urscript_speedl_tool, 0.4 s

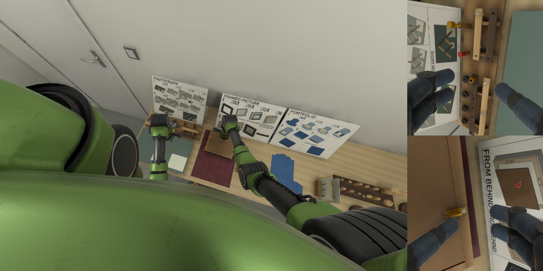R 156 939 414, 13 92 38, 29 -40 87, 34, tips 0 -27 146, 12 25 147, -12 24 147. L -182 807 375, 18 85 50, -28 53 -80, 43, tips 0 30 145, 12 -31 146, -12 -31 146. Base. Camera 1016, 0 92 39, 100 0 0

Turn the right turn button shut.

speedl(in_tool([-0.205, -0.074, -0.027, 0.00, 0.00, 0.00]), a=5) # right
rq_move(188) # right
set_thumb([0.000, 0.000, 0.000]) # right
set_index([0.000, 0.000, 0.000]) # right
set_middle([0.000, 0.000, 0.000]) # right
speedl(in_tool([0.001, 0.000, -0.001, 0.00, 0.00, 0.00]), a=5) # left
rq_move(208) # left
set_thumb([0.000, -0.020, -0.004]) # left
set_index([0.000, 0.018, -0.003]) # left
set_middle([0.000, 0.018, -0.003]) # left
set_base([0.000, 0.000, 0.000])
